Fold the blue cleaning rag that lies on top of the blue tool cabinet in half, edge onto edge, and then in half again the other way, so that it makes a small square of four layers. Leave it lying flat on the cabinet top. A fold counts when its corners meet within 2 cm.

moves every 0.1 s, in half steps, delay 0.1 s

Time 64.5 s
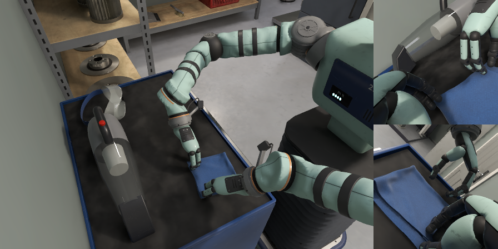C546 R498650364504599487531486406011t513528605i518552605m504551605e517610457 L514646339488594533598507517038t513486604i518435606m503436606e591575282

hold
R501500501t500502500i500498500m500497500
R502500504t500504500i500496500m500495500
R500500506
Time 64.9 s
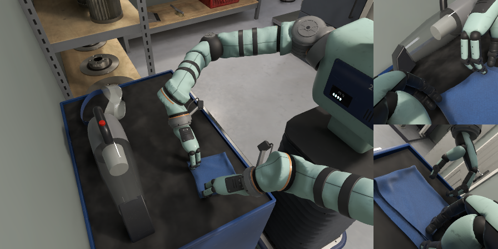C546 R498650364504599487531486406009t513529604i518551605m504550605e517610457 L514646339488594533598507517038t513486604i518435606m503436606e591575282

R500500506t500501500i500499500m500499500
Rt500505498i500497499m500498499
Rt501509497i499494498m500497498
Rt501510497m500496499
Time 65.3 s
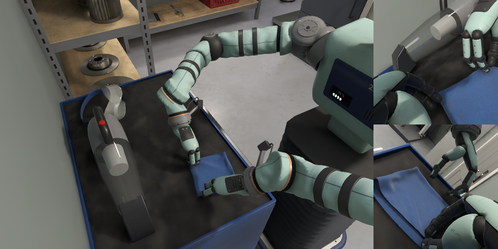C546 R498650365504599487531486406002t513533604i518548605m504547605e517610457 L514646339488594533598507517038t513486604i518435606m503436606e591575282

Rm500497499
hold
Ri500495498
Rm500498499
R501496501
R501492501i500496499
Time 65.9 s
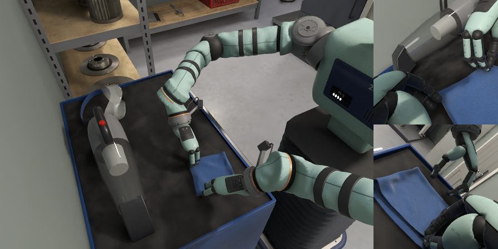C546 R498650365504599487531486406000t513537603i517546604m504546604e517610458 L514646339488594533598507517038t513486604i518435606m503436606e591575282

R503488500
R503484500t500503499e497488497
R503482500t500494502i500501501m500502502 L503496500
R503484500
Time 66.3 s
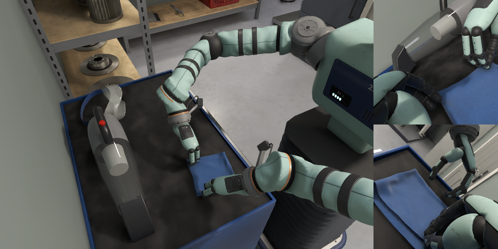C546 R497649365504599487531486406000t513538603i518546605m504544604e517608458 L514646339488594533598507517038t513486604i518435606m503436606e591575282

Rm500502501
hold
R503496500
R503492500500502500500t500496500i500503500m500504500
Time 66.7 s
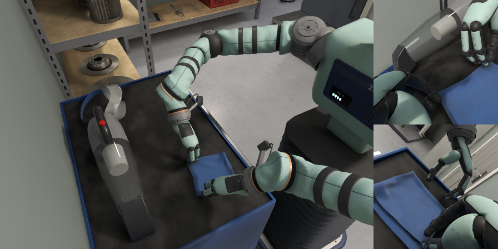C546 R498647365504599487531486406002t513532605i518547605m504546605e517607458 L514646339488594533598507517038t513486604i518435606m503436606e591575282

R504482504500506500500t500494500i500505500m500506500
R506470511501514501500i500505500m500505500
R509460526503520500500
R511458542503524500500
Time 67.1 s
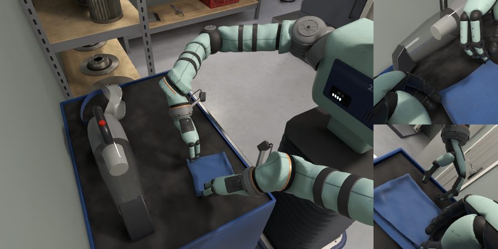C546 R498643367503599488524487404012t513527605i518551605m504552605e517605460 L514646339488594533598507517038t513486604i518435606m503436606e591575282

R513468552504526501500
R516476557504526501500
R516484557503526500500
R513490552503524500500
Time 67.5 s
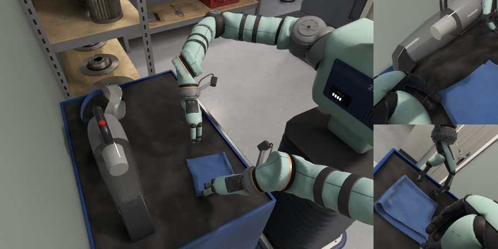C546 R501636378500599490504490401013t513527604i518552605m504552605e521597473 L514646339488594533598507517038t513486604i518435606m503436606e591575282

R511492536503516500500
R508494521501510499500
hold
hold
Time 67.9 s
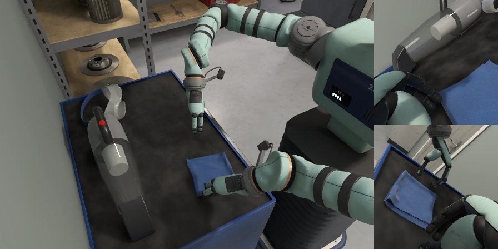C546 R502636386499600491492491401013t513527604i518552605m504552605e525592482 L514646339488594533598507517038t513486604i518435606m503436606e591575282

R506490502503502500500t500499500i500501500m500501500 L504482498497502500500t500501500m500499500
R509482508503504500500t500493500i500506500m500506500 L508464499493506499500t500506500i500494500m500494500
R515470516503508500500t500488500i500512500m500512500 L525442498489512498500
R521460521503512500500t500484500i500516500m500516500 L545424494483516495500
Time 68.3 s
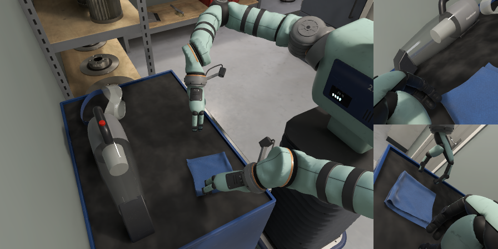C546 R503634387500600492490492401019t513523605i518555605m503555605e526591483 L515641339489595530599507514044t512488605i518432606m503433606e592571283

R527456527506514500500t500487500i500513500m500513500 L565426493480518496500
R529458531506516500500 L580434491480518496500
R530462532504516498500 L591444487478518494500
R532464534505516497500t500498500 L593454486478520494500e570450493
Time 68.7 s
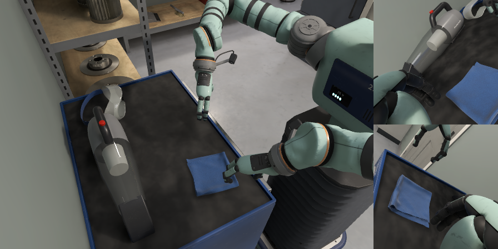C546 R508625393499600496479495402048t513509605i518570606m503570605e531584488 L530626336495599516600505500050t512492604i518429606m503430606e603556282

R530468532507514498500 L589464488480518496500e568460493
R527474530506512500500 L582470489483516495500
R520482523503508500500 L560480492487512494500
R512488513501506499500 L537488495491508495500
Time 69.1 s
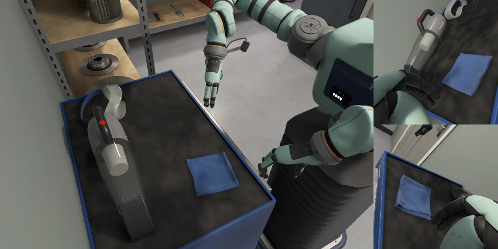C546 R514619400499600499469499405050t513508605i518570606m503570605e537577494 L548619333498600503599502487050t512492604i518429606m503430606e618547280

R506494505 L518494497
hold
hold
R503496500
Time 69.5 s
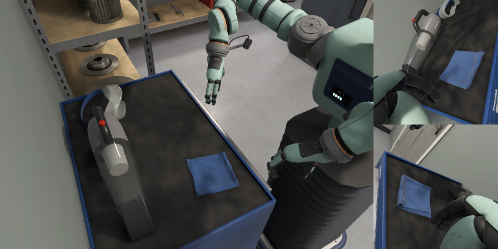C546 R515618402500600500467500406050t513508605i518570606m503570605e539576495 L551618333500600500599500484050t512492604i518429606m503430606e622546280

hold
hold
R503496500 L504496498
R503496500 L504496498
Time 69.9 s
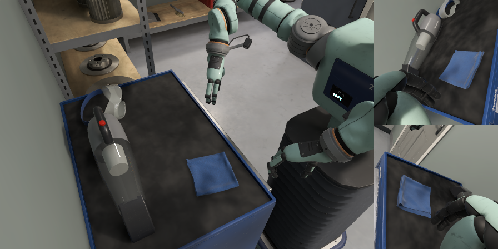C546 R515618402500600500467500406050t513508605i518570606m503570605e539576495 L551618333500600500599500484050t512492604i518429606m503430606e622546280

hold
hold
hold
hold
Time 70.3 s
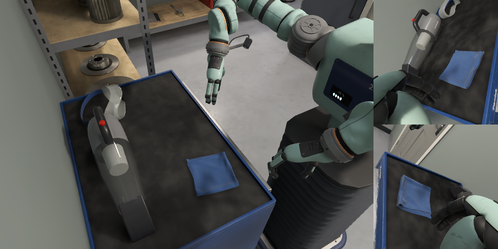C546 R515618402500600500467500406050t513508605i518570606m503570605e539576495 L551618333500600500599500484050t512492604i518429606m503430606e622546280

hold
hold
hold
hold
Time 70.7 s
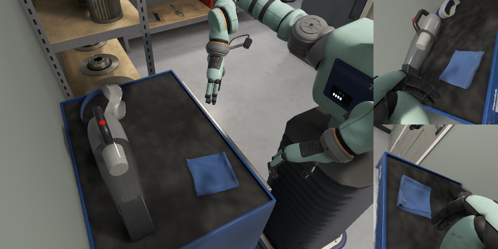C546 R515618402500600500467500406050t513508605i518570606m503570605e539576495 L551618333500600500599500484050t512492604i518429606m503430606e622546280

done
